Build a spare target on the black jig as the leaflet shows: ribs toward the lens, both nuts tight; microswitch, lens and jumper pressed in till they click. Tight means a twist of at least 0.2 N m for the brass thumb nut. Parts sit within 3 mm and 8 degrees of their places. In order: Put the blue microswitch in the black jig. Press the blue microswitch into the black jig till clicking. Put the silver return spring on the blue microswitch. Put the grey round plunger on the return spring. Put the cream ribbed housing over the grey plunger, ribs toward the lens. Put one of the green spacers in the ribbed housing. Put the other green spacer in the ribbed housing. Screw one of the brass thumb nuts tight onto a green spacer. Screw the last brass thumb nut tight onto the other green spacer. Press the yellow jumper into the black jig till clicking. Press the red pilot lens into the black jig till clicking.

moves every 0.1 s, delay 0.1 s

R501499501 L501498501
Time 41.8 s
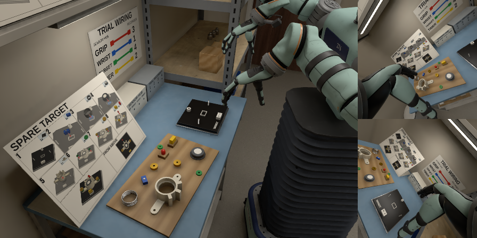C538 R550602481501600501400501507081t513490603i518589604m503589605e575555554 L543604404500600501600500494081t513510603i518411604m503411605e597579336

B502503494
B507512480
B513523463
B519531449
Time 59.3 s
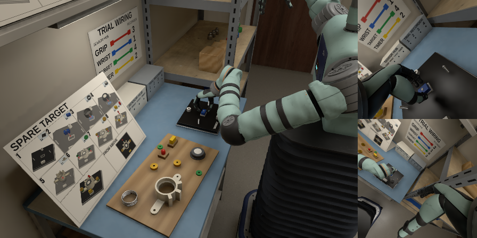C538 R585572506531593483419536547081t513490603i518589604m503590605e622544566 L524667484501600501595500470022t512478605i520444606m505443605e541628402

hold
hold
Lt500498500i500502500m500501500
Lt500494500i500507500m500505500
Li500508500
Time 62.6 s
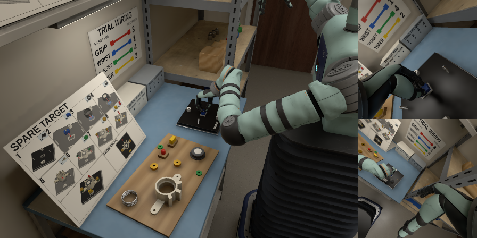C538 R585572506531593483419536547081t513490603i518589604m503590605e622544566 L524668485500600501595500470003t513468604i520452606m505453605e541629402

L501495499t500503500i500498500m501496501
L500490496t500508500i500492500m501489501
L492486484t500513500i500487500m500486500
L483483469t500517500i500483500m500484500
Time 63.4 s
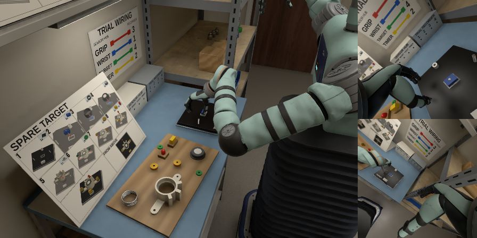C538 R585572506531593483419536547081t513490603i518589604m503590605e622544566 L513660466501600501595499469054t513494605i520427606m505427606e537624380

L474496454499501500500
L475497453
L474497453
L473498453500500500500
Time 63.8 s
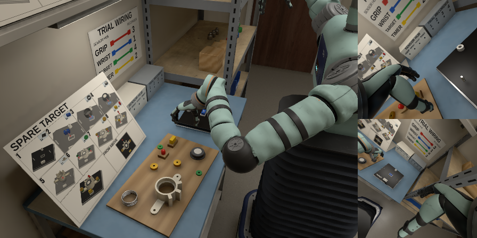C538 R585572506531593483419536547081t513490603i518589604m503590605e622544566 L502659445501600501595499468064t512499605i520422606m506423606e539618362

L473498454
L474498455500501500500
L474498455
L474499454
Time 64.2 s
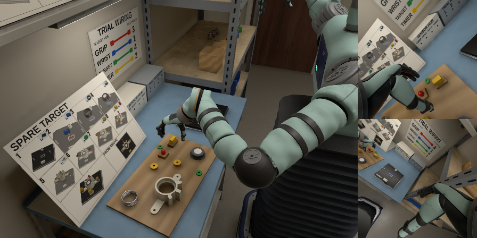C538 R585572506531593483419536547081t513490603i518589604m503590605e622544566 L490659425501600501594499467064t512499605i520422606m506423606e544611348

L474500454
L472500455500501501500
L472500455
L474500455
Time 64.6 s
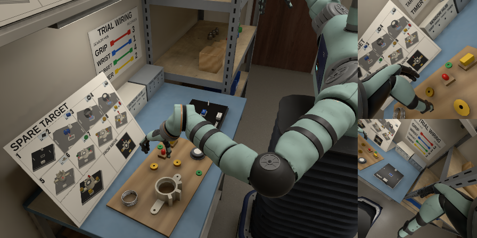C538 R585572506531593483419536547081t513490603i518589604m503590605e622544566 L478659405501600501594499466064t513499605i520422606m506423606e549606340

L475502456
L476505457500501500500
L479507462
L483508469
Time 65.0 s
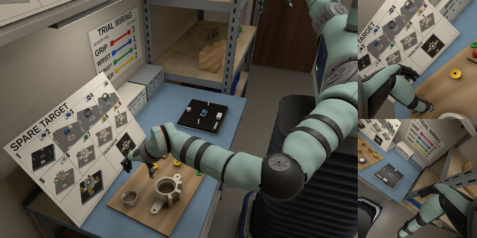C538 R585572506531593483419535547081t513490603i518589604m503590605e622544566 L467662385502600501594499465064t513499605i520422606m506423606e550605338

L487509477499500501500
L491507484
L496503491
hold
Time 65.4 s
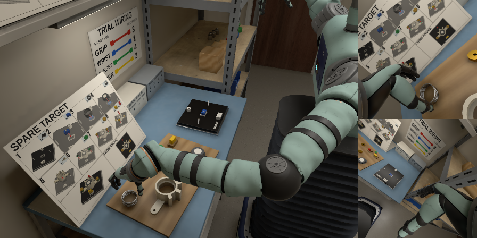C538 R584572506531593483419535547081t513490603i518589604m503590605e622544566 L461666376501600501594499465064t513499605i520422606m506423606e549607340

hold
hold
hold
hold
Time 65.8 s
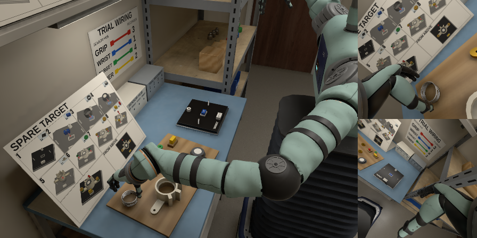C538 R585572506531593483419535547081t513490603i518589604m503590605e622544566 L461666375501600501594499465064t513499605i520422606m506423606e549607340

L501498501
L502498502
hold
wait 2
L501504501
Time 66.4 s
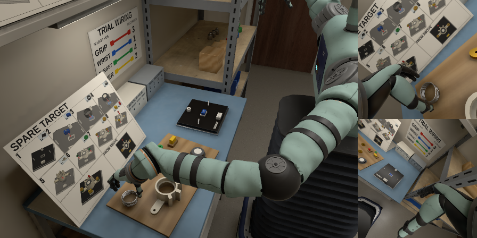C538 R585572506531593483419536547081t513490603i518589604m503590605e622544566 L461666376501600501594499465064t513499605i520422606m506423606e549607340

L502510501
L502513501
L502513501
L501511501
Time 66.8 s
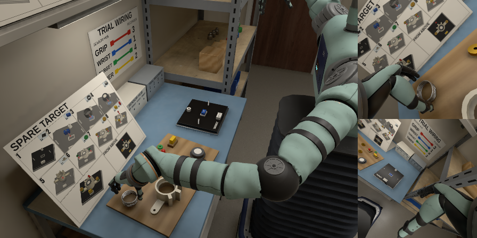C538 R585572506531593483419536547081t513490603i518589604m503590605e622544566 L462670376501600501594499465064t513499605i520422606m506423606e549609341

L501508500
hold
hold
L501498500
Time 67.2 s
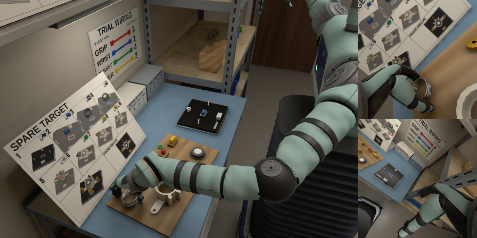C538 R585572506531593483419535547081t513490603i518589604m503590605e622544566 L462674376501600501594499465064t513499605i520422606m506423606e549611342

hold
Lt500498500i500502500m500502500
Lt500492500i500508500m500508500
Lt500488500i500511500m500512500
Lt500489500i500511500m500512500
Lt500490500i500510500m500505500
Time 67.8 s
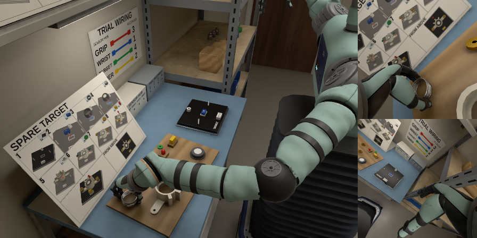C538 R585572506531593483419536547081t513490603i518589604m503590605e622544566 L462674376501600501594499465045t513490605i520432606m506433606e549611342

Lt500502500i500505500m500501500
Lt500498500i500501500m500502499
Lt501492499i500502499m500505498
Lt501485498i499504499m500507498
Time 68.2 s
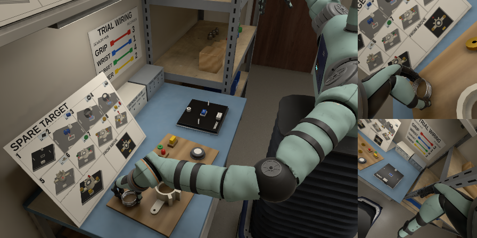C538 R585572506531593483419536547081t513490603i518589604m503590605e622544566 L462674376501600501594499465044t512491605i520434606m506434605e549611342

Lt501485498i499505499
Lt501485498i499507499m499508499
L501494501
L503489503
